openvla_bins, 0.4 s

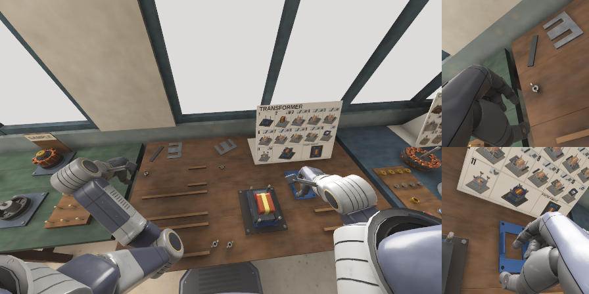R 289 149 546, 0 65 76, 29 -73 62, 24, tips 15 20 124, 15 74 125, 6 43 74, -10 41 66, -21 39 59. L -361 119 586, 0 66 75, 26 73 -63, 17, tips 15 -24 124, 15 -69 125, 7 -43 74, -10 -40 66, -21 -39 59. Base. Camera 1455, 0 -65 -76

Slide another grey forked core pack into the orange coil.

78 132 125 127 138 140 63 128 128 128 128 128 128 128 128 128 128 128 128 128 128 128 128 128 128 128 128 128 45 128 128 128 128 128 128 128 128 128 128 128 128 128 128 128 128 128 128
